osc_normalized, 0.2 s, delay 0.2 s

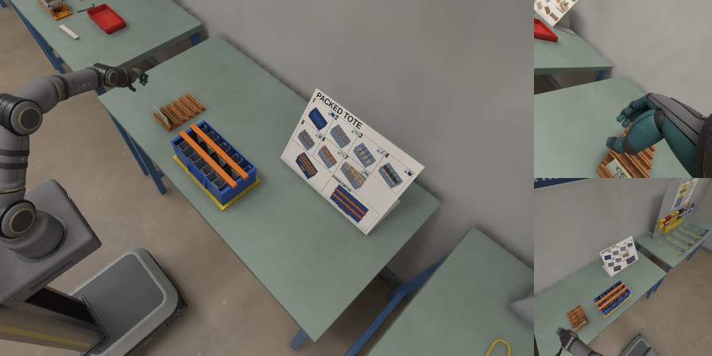R 598 315 149, 5 25 -97, 97 23 11, 28, tips 13 19 105, 17 59 105, 3 60 105. Base. Camera 308 -721 1031, 36 38 -85, 74 -68 0

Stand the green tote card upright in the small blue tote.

[0.029, -0.155, -0.027, -0.105, 0.012, -0.122, 0.28, 0.000, 0.000, 0.000, 0.000, 0.000, 0.000, 0.000, 0.000, 0.000, 0.000, 0.000, 0.000]
